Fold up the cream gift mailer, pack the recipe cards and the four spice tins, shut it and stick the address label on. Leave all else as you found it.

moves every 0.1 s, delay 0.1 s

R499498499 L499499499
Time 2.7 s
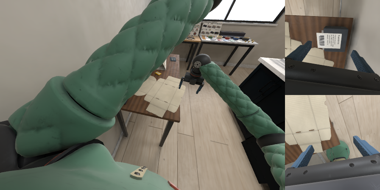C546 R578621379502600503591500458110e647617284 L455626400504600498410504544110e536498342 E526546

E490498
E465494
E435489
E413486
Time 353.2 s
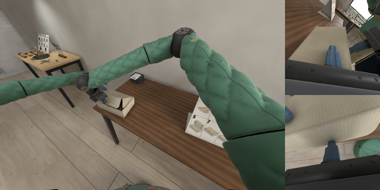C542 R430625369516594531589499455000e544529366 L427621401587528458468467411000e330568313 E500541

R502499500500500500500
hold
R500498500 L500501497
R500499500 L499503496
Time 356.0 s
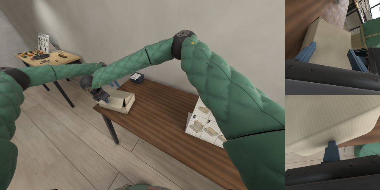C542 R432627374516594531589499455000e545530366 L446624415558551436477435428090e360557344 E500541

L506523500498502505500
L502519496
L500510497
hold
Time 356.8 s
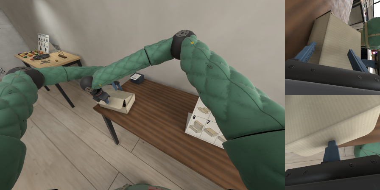C542 R431629374516594531589499455000e545531366 L448636415552553433480432430090e364562346 E500541

L501498498501500500500
R501498500 L500499495503500499500
R502497502 L499499493504501499500
R502496503 L499499493505501499500
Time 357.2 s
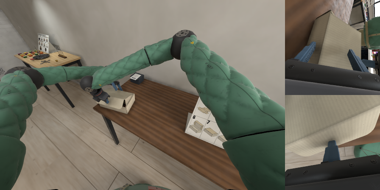C542 R431629374516594531589499455000e545531366 L447636414553554434479433428090e362562345 E500541

R503495504 L500499494504501499500
R503495505
R504496506
R504496506 L501498497499500500500
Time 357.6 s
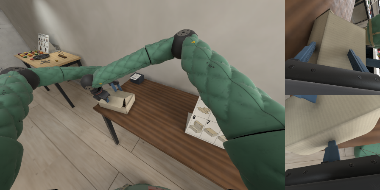C542 R432628376516594531589499455000e546530366 L447636414553557437478437425090e360562344 E500541

R503497505
R502498503
hold
hold
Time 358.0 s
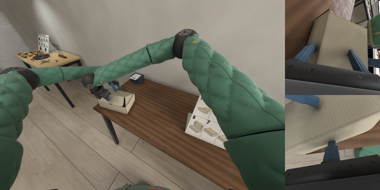C542 R433627378516594530589499455000e547530366 L447636413553556437478437426090e360562344 E500541

R503499504
R504499508
R504499509
R504498508
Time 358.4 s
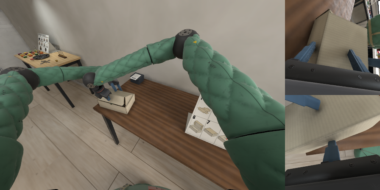C542 R433627380516594530589499455000e548531366 L447636413553556436478437426090e360562344 E500541

R503498505
hold
hold
R501501500 L500501497503500499500
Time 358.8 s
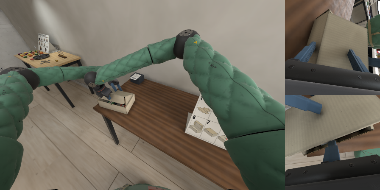C542 R434627381516594530589499455000e549531366 L447636413553556436478437426090e360562344 E500541

R501505498 L500502496505501499500
R500508497 L499502495506501498500
R500509496 L500503495507500498500
R500510496 L499503496507500498500
